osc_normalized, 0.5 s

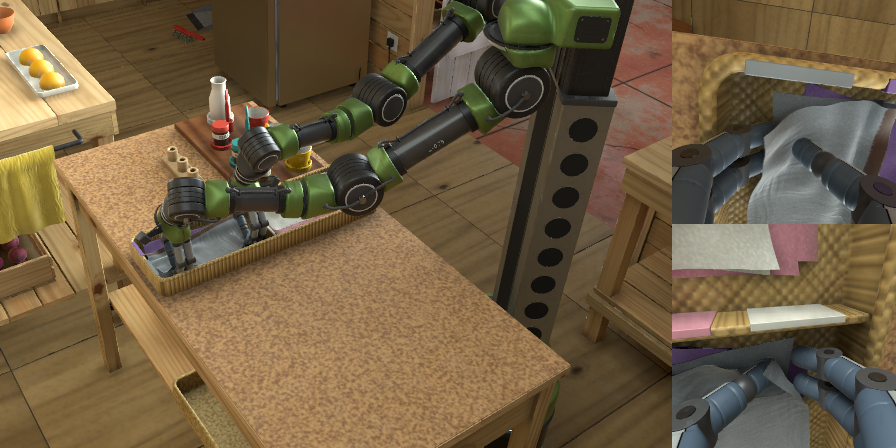R 617 230 29, -9 26 -96, -64 72 25, 12, tips 0 -15 146, 12 14 147, -12 14 147. L 764 349 35, 2 -2 -100, 63 -78 3, 12, tips 0 15 145, 12 -14 147, -12 -14 146. Base. Camera 420 1655 1183, 0 -79 -61, -100 -3 3

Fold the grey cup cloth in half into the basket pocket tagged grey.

[-0.042, 0.028, 0.002, 0.148, 0.148, 0.011, 0.80, 0.000, 0.000, 0.000, 0.000, 0.000, 0.000, 0.000, 0.000, 0.000, -0.039, 0.055, 0.082, 0.067, 0.028, -0.001, 0.81, 0.000, 0.000, 0.000, 0.000, 0.008, 0.000, 0.000, 0.000, 0.000, 0.000, 0.000, 0.000]
